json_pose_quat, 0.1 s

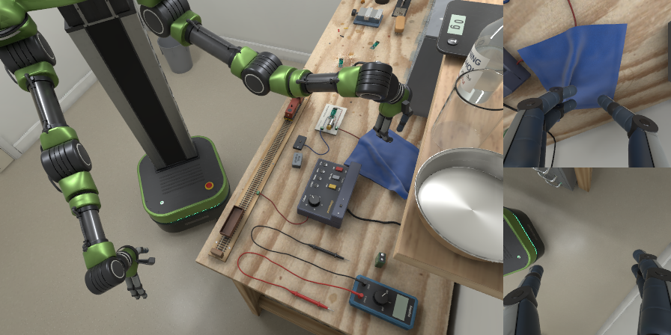R 686 -133 718, 0 0 -100, 97 -26 0, 126, tips 0 -75 146, 12 74 147, -12 74 147. L 661 730 974, 17 13 -98, -20 98 10, 30, tips 0 24 145, 12 -23 146, -12 -22 147. Camera 1125 213 1741, -55 10 -83, 33 94 -11
{"right": {"position": [0.686, -0.133, 0.718], "rotation": [0.002, -0.793, -0.609, 0.001], "gripper": 0.126, "thumb": [0.000, -0.075, 0.146], "index": [0.012, 0.074, 0.147], "middle": [-0.012, 0.074, 0.147]}, "left": {"position": [0.661, 0.730, 0.974], "rotation": [0.090, -0.095, 0.990, 0.057], "gripper": 0.030, "thumb": [0.000, 0.024, 0.145], "index": [0.012, -0.023, 0.146], "middle": [-0.012, -0.022, 0.147]}}

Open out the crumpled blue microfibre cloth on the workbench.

{"right": {"position": [0.687, -0.133, 0.717]}, "left": {"position": [0.605, 0.752, 0.967], "rotation": [0.039, -0.148, 0.988, 0.029], "middle": [-0.012, -0.023, 0.147]}}
